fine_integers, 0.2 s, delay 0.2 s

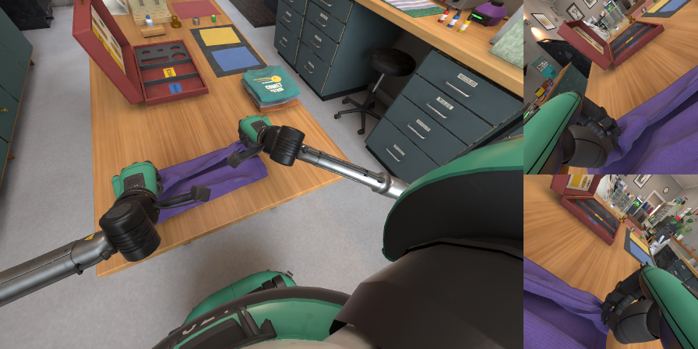R 497 -187 37, 32 0 -95, 95 4 32, 0, tips 16 46 122, 21 58 126, 4 53 124, -12 50 122, -28 52 109. L 438 67 52, 33 2 -94, -94 -4 -33, 0, tips 15 -50 120, 22 -59 127, 3 -52 125, -13 -48 122, -27 -50 110. Base. Head -25 50. Camera 130 -33 484, 47 -28 -84, -42 -90 6
49675,-18697,3697,20064,20770,3239,0,1611,4586,12193,2055,5807,12605,353,5332,12416,-1239,4984,12163,-2753,5196,10906,43767,6729,5245,-20769,19889,-3335,0,1495,-4998,12021,2206,-5876,12687,273,-5230,12450,-1264,-4793,12189,-2717,-5037,10954,0,0,0,-4427,8643

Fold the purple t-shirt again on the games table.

49218,-18661,3175,19836,20685,3537,0,2110,7986,9994,1954,3167,11363,482,4408,11937,-1240,4978,12164,-2741,5267,10906,42952,6637,3994,-20575,19720,-3543,0,2070,-7819,10151,1914,-2993,11287,500,-4251,11882,-1264,-4833,12190,-2708,-5035,10954,0,-7,0,-4427,8643
